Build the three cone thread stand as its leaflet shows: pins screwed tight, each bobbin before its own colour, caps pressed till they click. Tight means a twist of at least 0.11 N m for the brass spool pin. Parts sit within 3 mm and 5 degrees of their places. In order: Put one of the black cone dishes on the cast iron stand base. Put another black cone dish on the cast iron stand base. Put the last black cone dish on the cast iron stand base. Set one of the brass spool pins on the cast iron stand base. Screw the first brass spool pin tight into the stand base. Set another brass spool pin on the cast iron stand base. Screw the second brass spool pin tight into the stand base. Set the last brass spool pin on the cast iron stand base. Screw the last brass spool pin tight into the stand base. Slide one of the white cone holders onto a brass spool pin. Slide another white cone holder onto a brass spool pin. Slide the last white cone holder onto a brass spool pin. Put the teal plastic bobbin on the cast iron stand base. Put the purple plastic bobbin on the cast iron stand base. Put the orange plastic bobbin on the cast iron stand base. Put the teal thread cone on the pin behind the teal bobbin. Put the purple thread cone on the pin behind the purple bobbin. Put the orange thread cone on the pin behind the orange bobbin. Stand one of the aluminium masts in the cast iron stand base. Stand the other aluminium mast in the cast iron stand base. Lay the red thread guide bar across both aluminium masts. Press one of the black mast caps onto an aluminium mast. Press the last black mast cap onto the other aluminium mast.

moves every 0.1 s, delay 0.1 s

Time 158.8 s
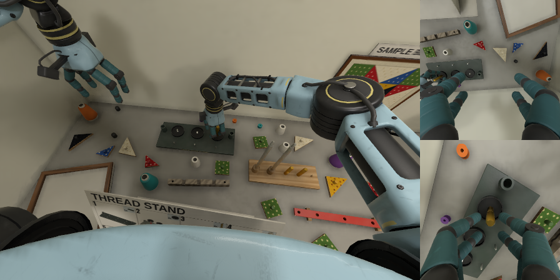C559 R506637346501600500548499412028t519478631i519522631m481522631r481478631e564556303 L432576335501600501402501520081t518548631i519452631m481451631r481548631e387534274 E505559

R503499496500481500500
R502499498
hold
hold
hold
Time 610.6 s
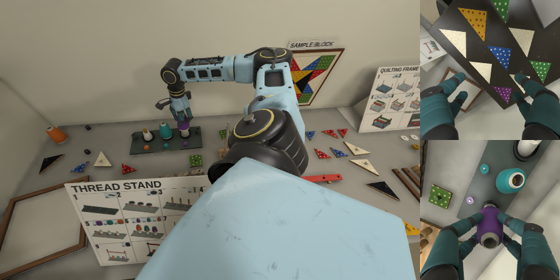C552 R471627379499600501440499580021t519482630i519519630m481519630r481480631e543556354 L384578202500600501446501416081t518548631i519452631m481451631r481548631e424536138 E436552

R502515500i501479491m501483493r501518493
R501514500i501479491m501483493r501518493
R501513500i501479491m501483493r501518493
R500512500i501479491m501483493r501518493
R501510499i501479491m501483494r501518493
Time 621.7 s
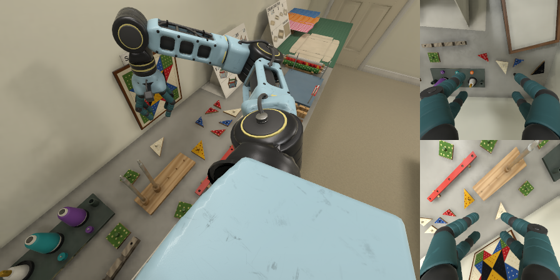C552 R461586347499600499404499471035t519474631i519526631m481526631r481474631e534554354 L384578202499600501446500416081t518548631i519452631m481451631r481548631e420536138 E436552

B518527448
B516523455
B510514472
hold
hold
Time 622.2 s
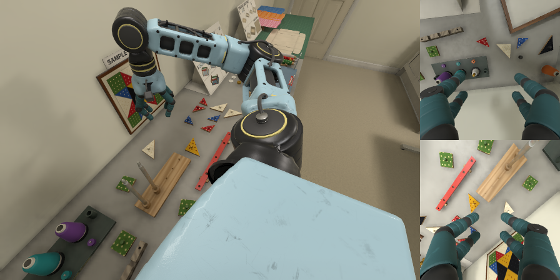C552 R462586347500600500404500471035t519474631i519526631m481526631r481474631e537553357 L385579203500600501446501416081t518548631i519452631m481451631r481548631e426536138 E436552

hold
hold
hold
hold
hold
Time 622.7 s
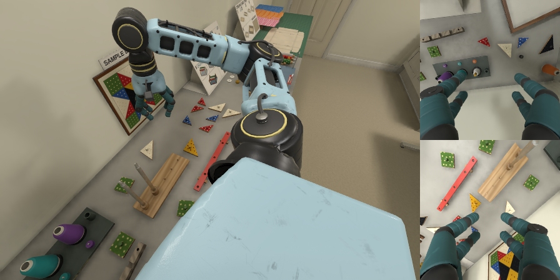C552 R461586347499600500404499471035t519474631i519526631m481526631r481474631e534554356 L384579202500600501446501416081t518548631i519452631m481451631r481548631e424536138 E436552

hold
hold
hold
hold
E502500
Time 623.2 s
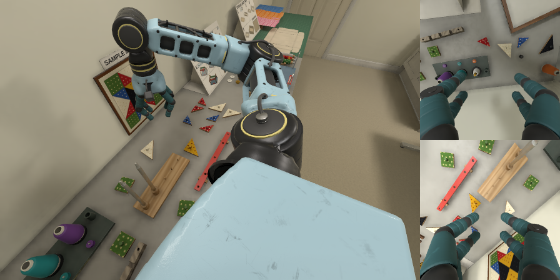C552 R461586347499600500404499471035t519474631i519526631m481526631r481474631e534553356 L384578202500600501446501416081t518548631i519452631m481451631r481548631e424536138 E436552

E514500
E537499
E567499
E599498
E627498
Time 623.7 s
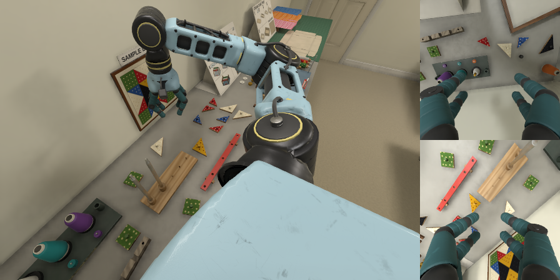C552 R480586353499600500401499487035t519474631i519526631m481526631r481474631e554554350 L381578222500600501433501426081t518548631i519452631m481451631r481548631e410536152 E446552

E649497
E663497
E668496
E665496
E653497
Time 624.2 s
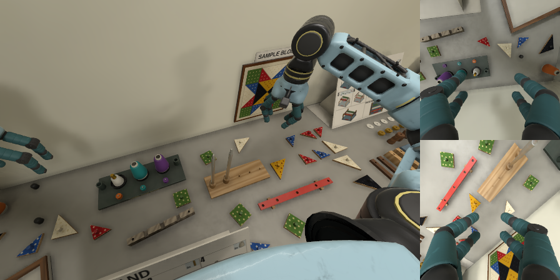C551 R572587334499600500421499561035t519474631i519526631m481526631r481474631e622554279 L410579313501600501400501496081t518548631i519452631m481451631r481548631e380536243 E491551

E633497
E607498
E574498
hold
hold
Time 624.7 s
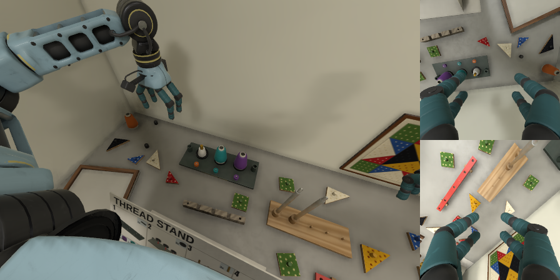C550 R618587276500600501470499595035t519474631i519526631m481526631r481474631e628554203 L473579352501600500416501554081t518548631i519452631m481451631r481548631e408536312 E526550

hold
hold
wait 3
L495503503501497500500
L489506507502494500500t500498500i500502500m500501500r500499500
L481512513503489500500t500499500i500501500
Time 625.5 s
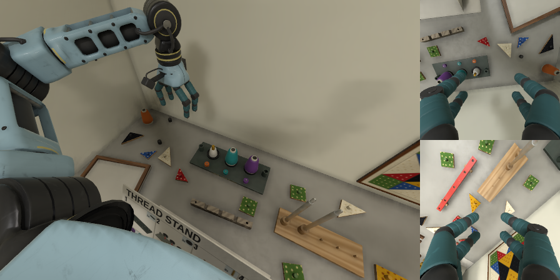C550 R620587272500600501474499597035t519474631i519526631m481526631r481474631e626554198 L477579354501600501417500556081t518548631i519452631m481451631r481548631e411537315 E528550

L475516518504486499500
L470520522505482499500t500495500i500507500m500507500r500494500
L466522525506480499500t500497500i500503500m500504500r500496500
L463524528506478500500t500495500i500506500m500506500r500495500
L461526529507477500500t500499500i500501500m500501500r500499500
